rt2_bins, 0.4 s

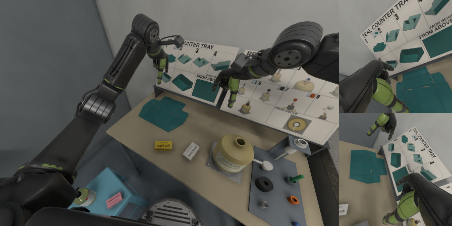R 480 -141 1080, 2 1 -100, 90 43 2, 60, tips 15 -4 125, 15 97 125, 6 44 74, -10 40 67, -21 39 60. L 609 110 1080, 0 1 -100, -99 13 0, 72, tips 15 12 123, 15 -105 124, 6 -43 74, -10 -40 67, -21 -39 60. Base. Head 8 45. Camera 103 9 1341, 70 10 -71, 14 -99 0

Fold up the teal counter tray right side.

0 160 173 111 133 121 170 165 129 139 117 128 117 116 128 128 128 128 128 128 128 128 128 133 159 59 127 128 76 64 128 128 128 128 128 128 128 128 128 128 128 128 128 128 128 128 128 128 128 128
